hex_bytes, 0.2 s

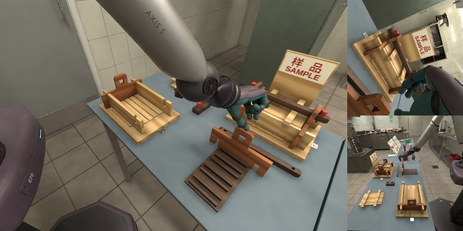R 206 312 326, 50 85 -16, 61 -21 76, 27, tips 15 26 125, 24 67 126, 6 68 125, -10 40 66, -22 39 60. Base. Camera 487, 0 67 74, 100 0 0

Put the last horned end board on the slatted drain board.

8897AE8E9800800800D418038558008007B48008007BA7FF800800800800800800800800800
